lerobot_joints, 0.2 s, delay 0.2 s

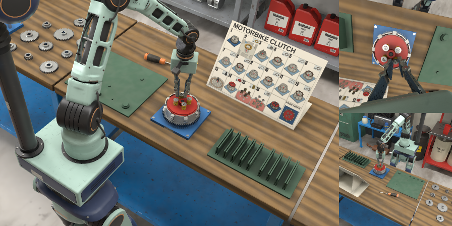R joints -15 31 -31 108 22 46 126, 488 -83 998, 0 0 -100, -43 90 0, 19. Torso joints 431. Base. Camera -550 -662 2113, 59 36 -72, 56 -83 5
{"j1.pos": -14.8, "j2.pos": 31.5, "j3.pos": -31.4, "j4.pos": 108.3, "j5.pos": 21.9, "j6.pos": 46.3, "j7.pos": 126.4, "grip.pos": 13, "t1.pos": 431.1, "forward.pos": 0.0, "left.pos": 0.0, "turn_left.pos": 0.0}

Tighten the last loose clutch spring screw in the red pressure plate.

{"j1.pos": -17.3, "j2.pos": 32.4, "j3.pos": -35.0, "j4.pos": 108.2, "j5.pos": 24.7, "j6.pos": 47.2, "j7.pos": 138.9, "grip.pos": 0, "t1.pos": 431.2, "forward.pos": 0.0, "left.pos": 0.0, "turn_left.pos": 0.0}
